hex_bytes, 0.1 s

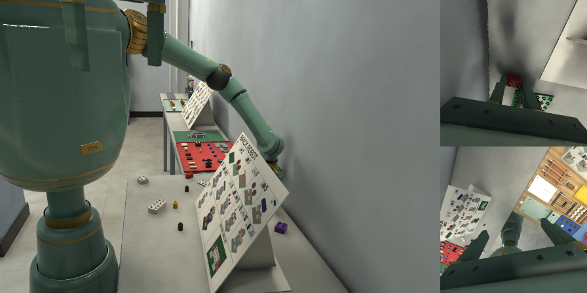R -129 39 429, 0 100 0, -56 0 -83, 110. L 184 544 1014, -2 99 13, -99 0 -15, 31. Base. Camera 567, 2 34 94, 100 -6 0

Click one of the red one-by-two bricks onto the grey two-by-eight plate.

8008008008008008000007F3803788800800800FFF800800800
